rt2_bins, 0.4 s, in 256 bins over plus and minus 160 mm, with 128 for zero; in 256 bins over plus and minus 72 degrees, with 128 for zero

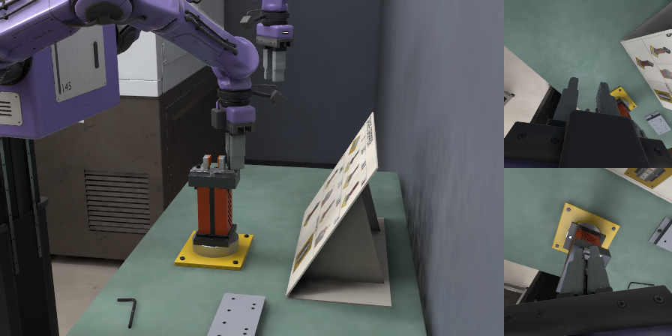R 460 20 203, 0 0 -100, 65 -76 0, 8. L 459 338 331, 0 0 -100, 72 -69 0, 28. Base. Camera 838 -1147 593, -27 91 -31, 96 28 0

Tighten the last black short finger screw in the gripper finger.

0 129 122 128 128 128 53 255 128 128 128 128 128 128 179 128 128 128
